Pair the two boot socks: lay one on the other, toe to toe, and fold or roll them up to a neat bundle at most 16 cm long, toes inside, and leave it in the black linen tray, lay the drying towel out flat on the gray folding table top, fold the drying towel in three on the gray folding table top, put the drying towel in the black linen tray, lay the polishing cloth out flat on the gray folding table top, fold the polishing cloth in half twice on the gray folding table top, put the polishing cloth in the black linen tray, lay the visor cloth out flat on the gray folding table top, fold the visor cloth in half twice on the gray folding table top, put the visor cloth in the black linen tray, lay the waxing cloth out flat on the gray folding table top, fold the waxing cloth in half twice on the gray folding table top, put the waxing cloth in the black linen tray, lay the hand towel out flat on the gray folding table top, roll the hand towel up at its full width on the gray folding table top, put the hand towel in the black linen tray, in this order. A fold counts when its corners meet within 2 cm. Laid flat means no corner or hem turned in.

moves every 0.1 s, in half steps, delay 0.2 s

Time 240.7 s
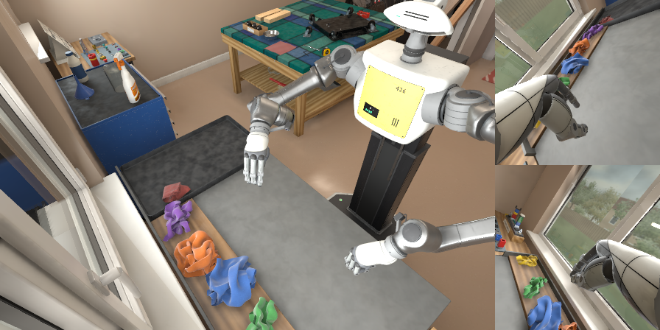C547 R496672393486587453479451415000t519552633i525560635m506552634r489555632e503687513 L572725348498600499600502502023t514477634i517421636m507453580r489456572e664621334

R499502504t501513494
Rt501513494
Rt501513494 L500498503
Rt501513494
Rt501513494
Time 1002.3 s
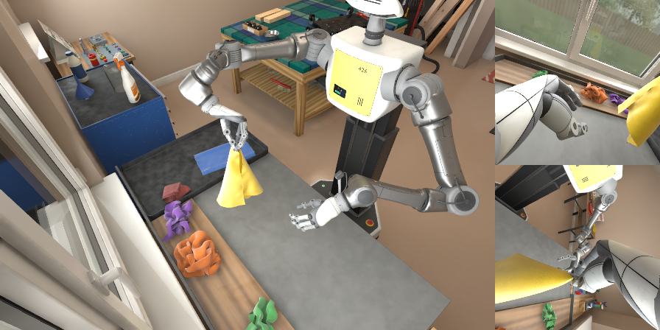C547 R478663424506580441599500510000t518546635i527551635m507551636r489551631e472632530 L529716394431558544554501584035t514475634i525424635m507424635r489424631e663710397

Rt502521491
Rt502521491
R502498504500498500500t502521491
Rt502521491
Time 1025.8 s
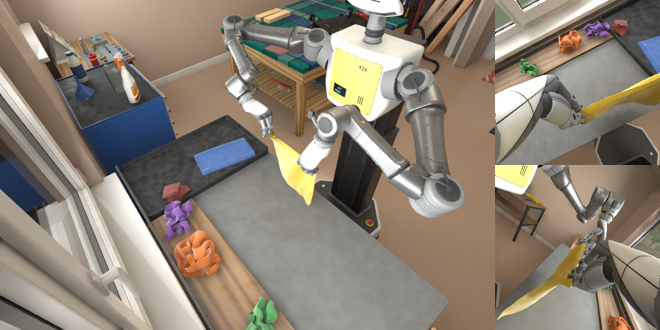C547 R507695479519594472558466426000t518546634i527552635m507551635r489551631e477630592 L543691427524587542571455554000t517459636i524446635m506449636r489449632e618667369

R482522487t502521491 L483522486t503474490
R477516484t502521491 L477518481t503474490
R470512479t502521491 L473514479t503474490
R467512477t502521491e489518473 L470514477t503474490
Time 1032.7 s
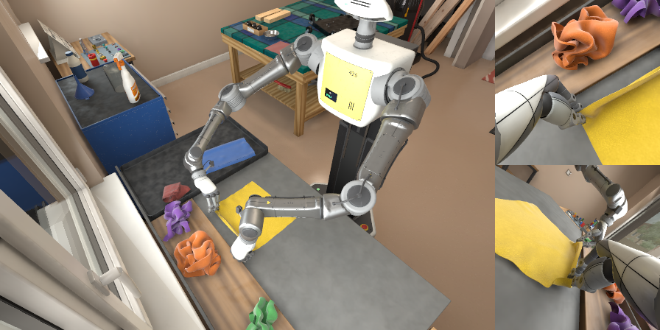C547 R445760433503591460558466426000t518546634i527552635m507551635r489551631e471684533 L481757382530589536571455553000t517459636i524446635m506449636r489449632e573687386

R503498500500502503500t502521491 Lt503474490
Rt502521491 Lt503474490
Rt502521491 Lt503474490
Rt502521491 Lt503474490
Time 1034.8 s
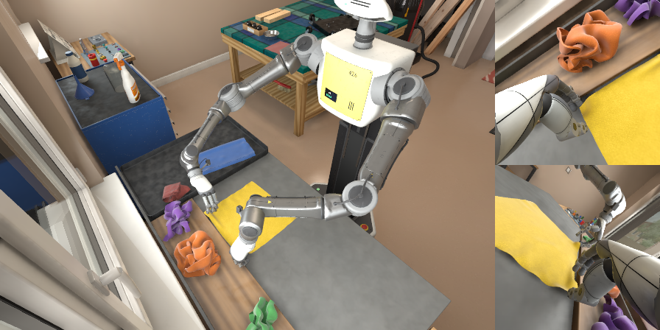C547 R440758435501592461558468425037t514524634i525578635m507577635r489576631e470682533 L480755379527591531573460555036t514476634i525423636m507424636r489426631e575687384

R524448539511520508500 L553456508485500521500
R540456540511526508500 L557462520484502523500
R545464536511530508500 L555470529487502522500
R534478524508520503500 L538484522492500514500e547510492
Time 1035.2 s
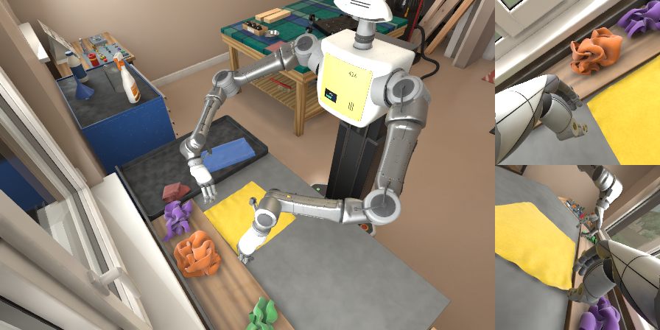C547 R440748442492595469552477418036t514524634i525577635m507577635r489577631e463670548 L487745378513597521578477558036t514475634i524424635m507423635r489422631e591688376

R519490508 L516496509
R504502501
R500502500498500499500
hold
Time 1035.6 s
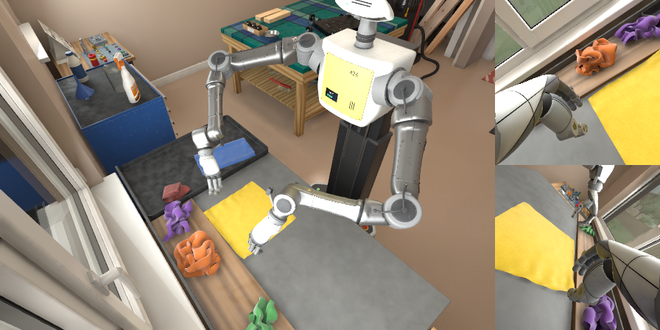C547 R446743448485596476540484410036t514525634i525577635m507577635r489577631e460654554 L495741381502599513580490559036t514475634i524424635m507423635r489422631e603691373

hold
hold
R504498501
R504498501 L503498500
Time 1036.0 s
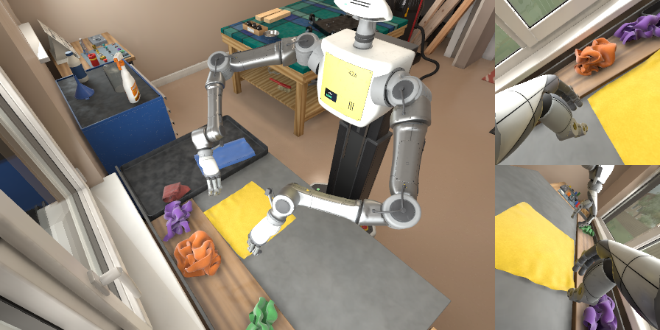C547 R446744448486596475540483410036t514525634i525577635m507577635r489577631e460655555 L494742382503599514580489559036t514475634i524424635m507423635r489422631e602691373

hold
hold
hold
R507498500503506500500t500498500i500502500m500501500r500502500e496482485 L504498505t500502500i501498500m500498501r500498500
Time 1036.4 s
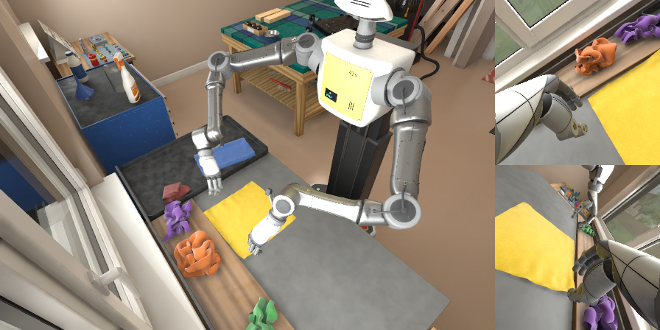C547 R446744448486596475540483410036t514525634i525577635m507577635r489577631e460655555 L495742381503599514580489559036t514475634i524424635m507423635r489422631e603691373

R508500503504514498500 L504498508497500500500
R508498503502520497500e496468485 L506498509m500498500
R515498503502522494500m500501500 L508500510497498500500i500499500
R524500504502524494500 L507500515497498500500
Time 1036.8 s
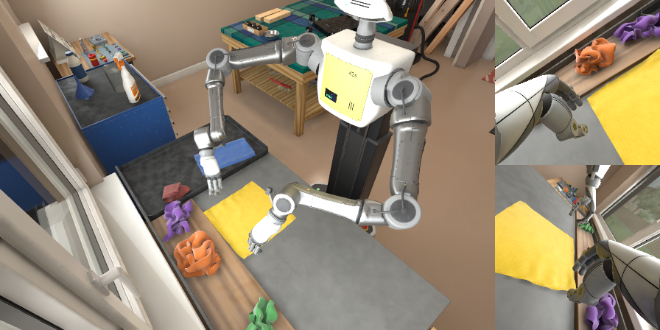C547 R447744448485596478534484407039t514523634i525578635m507578635r489579631e459651553 L495742382503599513580490559039t514477634i525422636m507422636r489421631e603691373

R524502507502528494500 L506502516496498499500
R514502508503532495500 L506500516496498499500
R513502506503532495500 L509500516497498500500
R514502505503530495500 L510502514497498500500
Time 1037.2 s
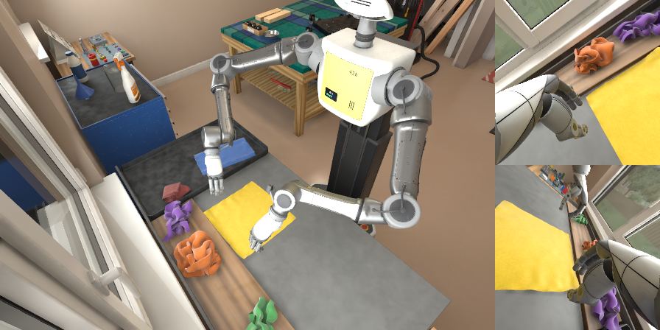C547 R451744449486598483515486402040t514523634i525579635m507579635r489579631e462660560 L496742385503599510579491561040t514477634i525421636m507421635r489420631e603692374

R516502501502530494500 L507502515496498499500
R516504501503530492500e513544502 L506502516494498501500
R515504503505530493500 L509504516
R513504502503530495500 L509506516497500500500
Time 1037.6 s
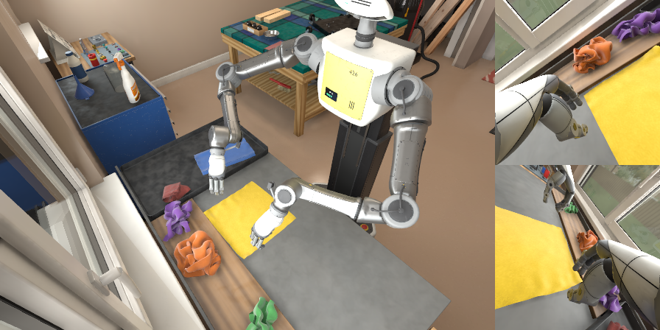C547 R453745450488599489492488401040t514523634i525579635m507579635r489579631e466673565 L497742388503600508578493562040t514477634i525421636m507421635r489420631e603694375

R514502500503530495500 L507506515496498499500
R515506503505530493500 L509508516496498499500
R516506501505530493500 L507508517497498500500
R514506500505530493500 L506508516497498500500
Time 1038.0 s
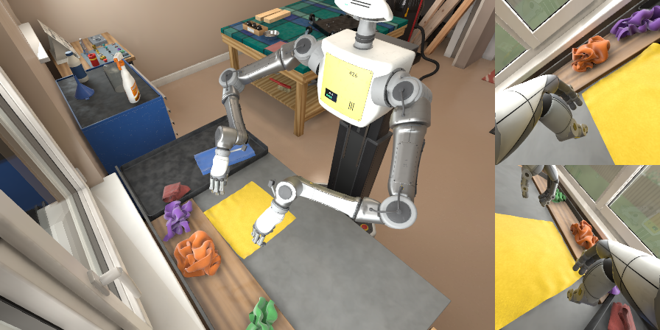C547 R456746450491599495470492405040t514523634i525579635m507579635r489579631e469681565 L499744391502600505577495563040t514477634i525421636m507421635r489420631e603696376

R512508501506530495500 L506508516496498499500
R510508500506530495500 L507508515
R511508498503528495500 L507510517496500499500
R512510501502526497500 L507512517496500502500
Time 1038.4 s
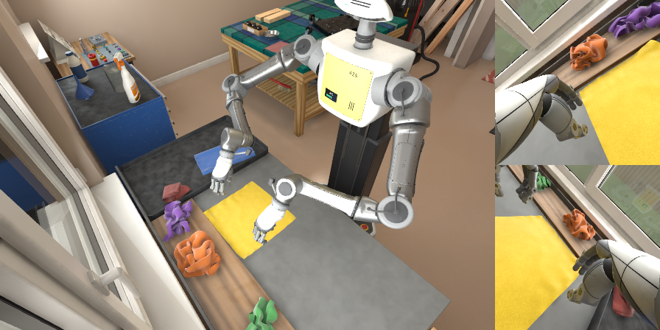C547 R459748451496600500449498414040t514523634i525579635m507579635r489579631e472688562 L500746394502600502577497564040t514477634i525421636m507421635r489420631e603699378

R512514501501520498500 L509514518
R513524499503518500500 L510520517499500502500
R514534498502516501500e517526480 L509530516497500500500e502512511
R514540498500516500500 L506536516
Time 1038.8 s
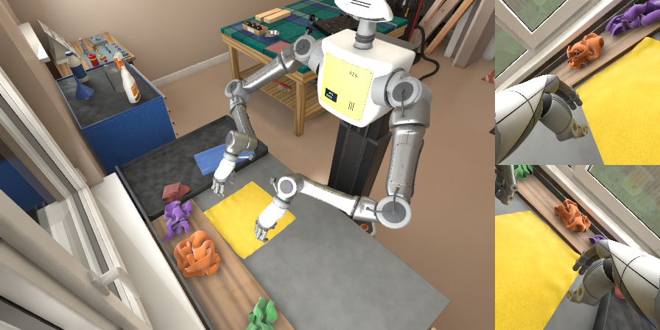C547 R461751450499600502435500424040t514523634i525579635m507579635r489579631e475693559 L501749398501600500577499564040t514477634i525421636m507421635r489420631e603701380

R511544498500516500500 L505538518498500503500
R510540500500514500500 L505534518
R509530501500510500500 L505526513
R504516501500506500500 L503514509
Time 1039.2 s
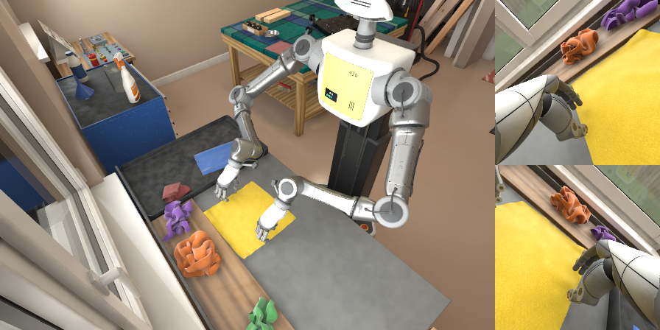C547 R463760450500600503426501433040t514523634i525579635m507579635r489579631e480700556 L502757401500600499577501564040t514477634i525421636m507421635r489420631e604705383

R502506501 L504506505
R502500501
hold
hold
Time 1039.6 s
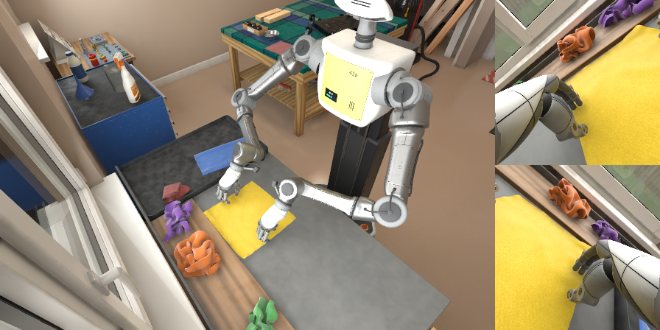C547 R464763450500600503424502435040t514523634i525579635m507579635r489579631e482703555 L502760403500600498577501564040t514477634i525421636m507421635r489420631e605707385

hold
L500498500
R497498500 L498500499
hold
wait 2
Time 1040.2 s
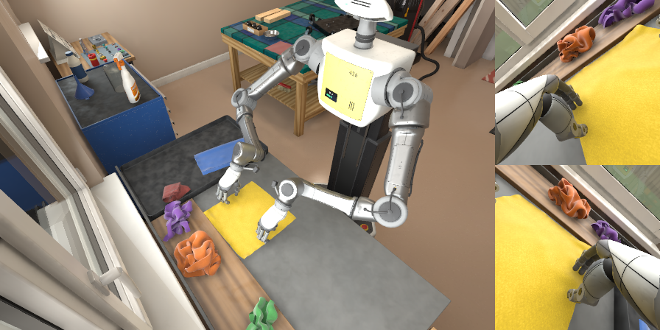C547 R463763450500600503424501435040t514523634i525579635m507579635r489579631e482703555 L502760402500600498577501564040t514477634i525421636m507421635r489420631e605707385

R502500501 L502500501
R502504501 L502502501
R502506501 L502504501
R502506501 L502506501
R503506500 L502506501
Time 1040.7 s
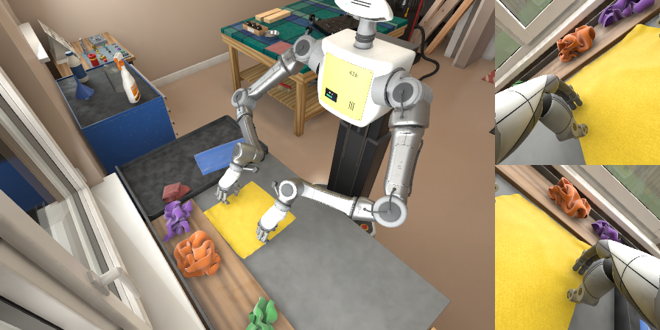C547 R463764450500600503424501435040t514523634i525579635m507579635r489579631e482703555 L502761402500600498577501564040t514477634i525421636m507421635r489420631e605707386

R503506500 L502506501
L502508501
R502508501
hold
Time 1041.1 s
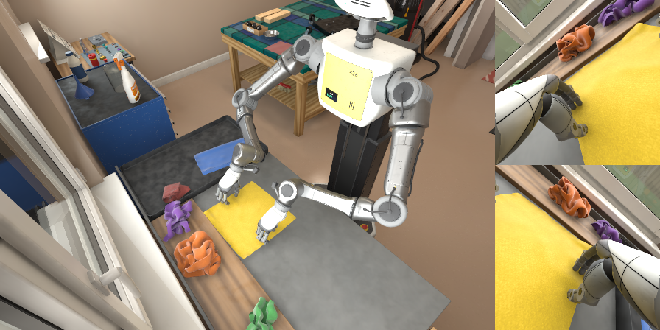C547 R463765450499600502424501435039t514523634i525578635m507579635r489579631e483704555 L502762402500600498577502564039t514477634i525421635m507421635r489420631e605708386

hold
R502506501 L502506501500500500500
Rt500501500i500501501m500501501 L503506502499500502500m500500501
hold
hold
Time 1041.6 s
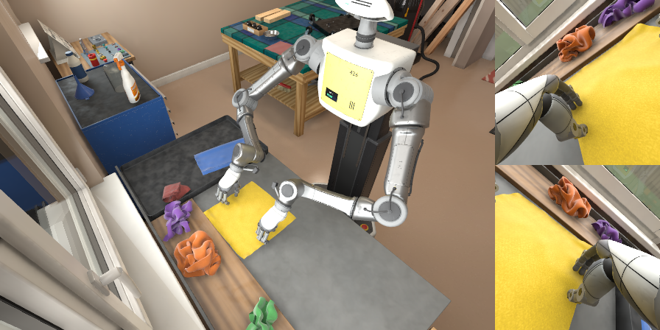C547 R463765450500600502424501435039t514522634i525578635m507578635r489579631e483704555 L502762402499600498576502564040t514477634i525422635m507421635r489420631e605708386

hold
Ri501502500
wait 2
R502504501502500501500t500501499 Lm500501500
hold
R503506502499500502500m500502501 L502504501
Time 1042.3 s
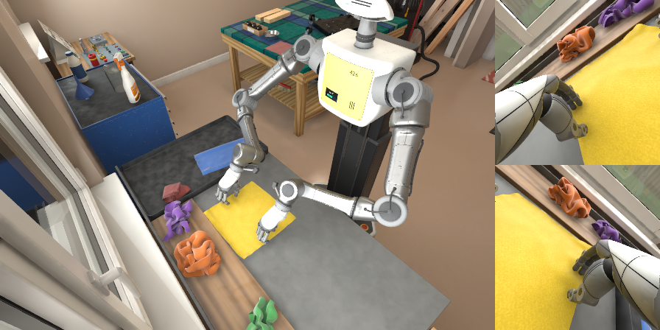C547 R463765450499600502424501435039t514523634i525578635m507578635r489579631e483704555 L502762403499600497576503564039t514477634i525421635m507421635r489420631e605708386

Lt500501500
Rt500499500 L502506501
Rt500499501i500502500
hold
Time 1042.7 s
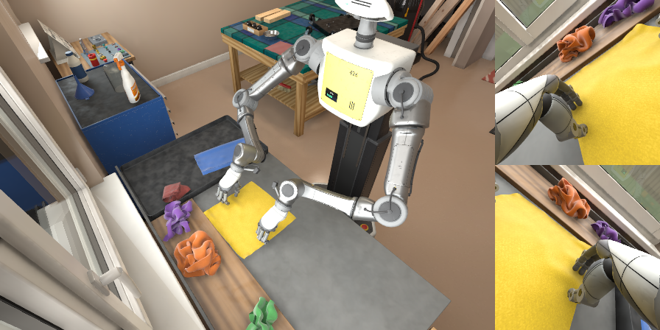C547 R463765450498600501424499435039t514524634i525580635m507578635r489579631e483705555 L502762403499600497576503564039t514477634i525422635m507422635r489420631e605708386

hold
R502506501t500498501i500499500
Rt500500501m500499501r500498500 Lt500500501i500501500m500501500r500501500
Rt501503500i500495500m500495500r500495500 Lt501496500i500505500m500505500r500504500
R502506501t501505500i500495500m500495500r500495500
Ri500495500m500494500r500495500 Lt501495500i500505500m500505500r500504500
Rt501505500i500495500m500495500r500495500 Li500505500m500505500r500504500
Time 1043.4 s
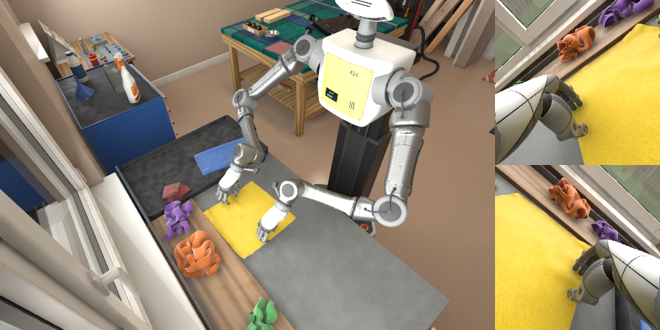C547 R463764450498600502424500435036t514524634i525577635m507576636r489576632e483704555 L502762403499600498577503564036t514477634i525424635m507424635r489423631e605708386

Rt501505500i500495500m500495500r500495500 L502504501i500505500m500505500r500504500
R502504501t501505500i500495500m500495500r500495500 Lt501494500i500505500m500505500r500504500
Rt501506500i500495500m500495500r500495500 L500506500499498502500t501494500i500506500m500505500r500504500
Rt501506500i500495500m500495500r500495500 Lt501494500i500506500m500505500r500504500
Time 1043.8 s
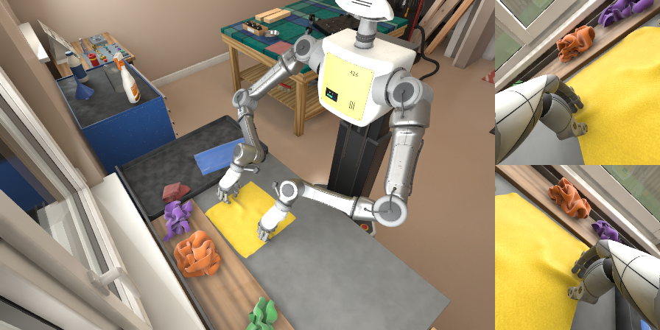C547 R464764450498600502424500435026t515527634i525571635m507570635r489570632e483704555 L502762403499600498577502564028t514475634i525430636m507430635r489428631e605708386

R500506500t501506500i500495500m500495500r500494500 Lt501493500i500506500m500505500r500504500
R500506500t501506500i500495500m500494500r500494500 Lt501492500i500506500m500505500r500504500
Rt501506500i500494500m500494500r500494500 L500506500t501491499i500506500m500505500r500504500
Rt501507500i500494500m500494500r500494500 Lt502490499i500506500m500505500r500504500
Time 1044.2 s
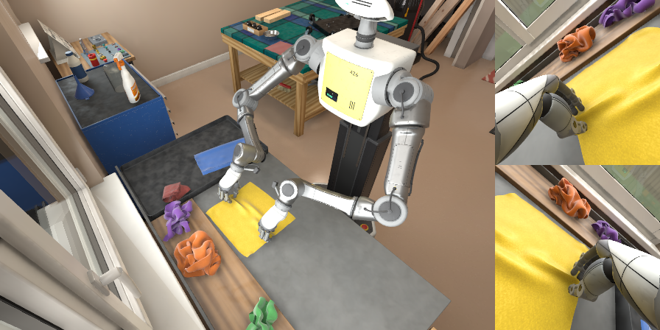C547 R464764450498600502424500435015t515532635i525565636m507563636r489563632e483704555 L502761403499600497576503565019t515472635i525437636m507436635r489433631e605709387

Rt501507500i499494500m500494500r500494500 L501506498t502491499i500506500m500505500r500504500
Rt501508500i499494500m500494500r500494500 L501504498t501493500i500507499m500505500r500504500
R500506503t500503499i500494499m500494499r500495500 Lt501493500i500506499m500506500r500504500
R500504503i500494499 Lt501493500m500506500r500504500
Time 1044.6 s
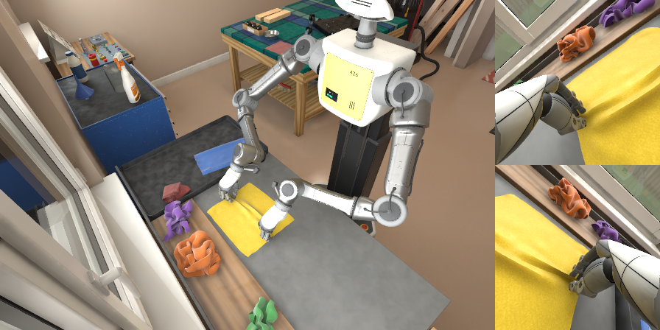C547 R464764449499600502424500435003t516538635i525558636m507556636r489556632e483704555 L502762403498600497576503565005t516464635i525443636m507442636r489437631e605709387

Rt501509497 L503506500t502491499i499502499r500504500
Rt502515496i498495498m499496498 Lt501494498i499502499m500502499r500505500
R502504501t502517496i498495498 Lt502489497i499504499m500503498r500507500
Rt502516496 Lt502485496i499506498m499505498
